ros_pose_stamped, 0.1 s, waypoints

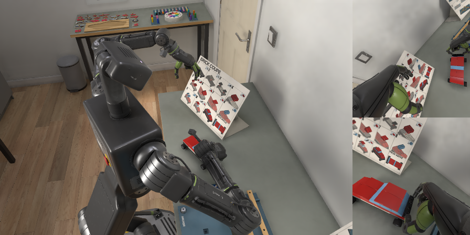R 379 -35 70, -3 26 -96, 100 5 -2, 32, tips 16 15 109, 15 79 110, 6 45 63, -10 43 56, -22 42 50. L 444 269 327, 0 0 -100, -77 64 0, 75, tips 15 -2 124, 24 -92 125, 6 -92 125, -10 -40 66, -21 -40 59. Base. Camera -133 -657 1061, 35 65 -68, 85 -52 -5
right_pose: {position: {x: 0.3787, y: -0.0352, z: 0.0700}, orientation: {x: -0.684, y: -0.717, z: -0.085, w: 0.103}}
right_gripper: {position: 0.0320}
right_thumb: {thumb_x: 0.0158, thumb_y: 0.0151, thumb_z: 0.1088}
right_index: {index_x: 0.0154, index_y: 0.0791, index_z: 0.1097}
right_middle: {middle_x: 0.0064, middle_y: 0.0451, middle_z: 0.0627}
right_ring: {ring_x: -0.0104, ring_y: 0.0432, ring_z: 0.0556}
right_little: {little_x: -0.0221, little_y: 0.0421, little_z: 0.0505}
left_pose: {position: {x: 0.4442, y: 0.2692, z: 0.3269}, orientation: {x: 0.423, y: -0.906, z: 0.000, w: 0.002}}
left_gripper: {position: 0.0754}
left_thumb: {thumb_x: 0.0153, thumb_y: -0.0016, thumb_z: 0.1241}
left_index: {index_x: 0.0238, index_y: -0.0920, index_z: 0.1253}
left_middle: {middle_x: 0.0063, middle_y: -0.0921, middle_z: 0.1251}
left_ring: {ring_x: -0.0096, ring_y: -0.0401, ring_z: 0.0664}
left_little: {little_x: -0.0210, little_y: -0.0395, little_z: 0.0593}
base: {forward: 0.0000, left: 0.0000, turn_left: 0.000}

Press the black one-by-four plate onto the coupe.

right_pose: {position: {x: 0.3785, y: -0.0353, z: 0.0696}, orientation: {x: -0.679, y: -0.722, z: -0.085, w: 0.103}}
right_gripper: {position: 0.0164}
right_thumb: {thumb_x: 0.0160, thumb_y: 0.0218, thumb_z: 0.1074}
right_index: {index_x: 0.0158, index_y: 0.0727, index_z: 0.1082}
right_middle: {middle_x: 0.0064, middle_y: 0.0452, middle_z: 0.0626}
right_ring: {ring_x: -0.0097, ring_y: 0.0426, ring_z: 0.0561}
right_little: {little_x: -0.0217, little_y: 0.0421, little_z: 0.0504}
left_pose: {position: {x: 0.4447, y: 0.2693, z: 0.3267}, orientation: {x: 0.423, y: -0.906, z: -0.001, w: 0.002}}
left_gripper: {position: 0.0759}
left_thumb: {thumb_x: 0.0153, thumb_y: -0.0015, thumb_z: 0.1242}
left_little: {little_x: -0.0212, little_y: -0.0396, little_z: 0.0588}
base: {forward: -0.0005, left: -0.0006, turn_left: 0.001}
